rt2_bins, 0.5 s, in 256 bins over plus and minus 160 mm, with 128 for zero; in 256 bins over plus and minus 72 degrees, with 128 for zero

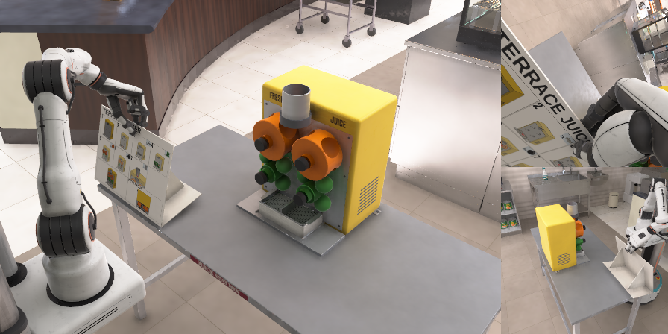R 521 379 273, -6 -43 -90, 100 0 -6, 0, tips 21 56 176, 31 73 178, 8 76 177, -15 60 80, -31 59 72. Base. Camera -298 -970 1135, 60 58 -56, 69 -72 -1

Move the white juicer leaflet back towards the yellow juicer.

0 98 113 148 128 113 128 255 128 128 128 128 128 128 128 128 128 128 129 127 128 128 128 128 128 128
